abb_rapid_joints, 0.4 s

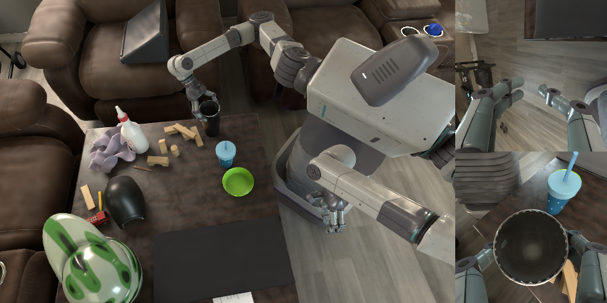R joints -43 44 70 121 114 -98 -9, 307 -526 162, 0 64 -77, 100 0 -1, 78, tips 0 -48 145, 12 46 147, -12 47 147. L joints 143 17 -111 127 -95 97 -28, 461 107 240, 40 42 -82, -57 -58 -57, 22, tips 0 20 145, 12 -19 146, -12 -19 147. Torso joints 21. Camera 810 -32 1060, -38 -30 -87, -62 79 0
T_ROB_R: MoveAbsJ [-43.0,43.9,69.8,121.4,114.4,-98.4,-9.2], vmax, fine, tool0;
T_ROB_R: g_MoveTo 77.9;
T_ROB_R: Set_thumb [0.0,-48.3,145.3];
T_ROB_R: Set_index [11.5,46.1,146.6];
T_ROB_R: Set_middle [-11.5,47.2,146.7];
T_ROB_L: MoveAbsJ [142.8,16.9,-110.7,127.5,-95.5,97.2,-27.8], vmax, fine, tool0;
T_ROB_L: g_MoveTo 21.8;
T_ROB_L: Set_thumb [0.0,19.9,145.1];
T_ROB_L: Set_index [11.5,-18.9,146.4];
T_ROB_L: Set_middle [-11.5,-19.1,146.6];
Set_torso [21.0];

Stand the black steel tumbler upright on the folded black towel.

T_ROB_R: MoveAbsJ [-42.8,43.3,75.6,123.1,117.9,-102.6,-5.8], vmax, fine, tool0;
T_ROB_R: g_MoveTo 63.0;
T_ROB_R: Set_thumb [0.0,-19.5,141.4];
T_ROB_R: Set_index [11.5,22.5,143.7];
T_ROB_R: Set_middle [-11.5,22.4,143.8];
T_ROB_L: MoveAbsJ [142.8,17.0,-110.7,127.6,-95.5,97.2,-27.8], vmax, fine, tool0;
T_ROB_L: g_MoveTo 21.7;
T_ROB_L: Set_thumb [0.0,19.8,145.1];
T_ROB_L: Set_index [11.5,-18.8,146.4];
T_ROB_L: Set_middle [-11.5,-19.0,146.7];
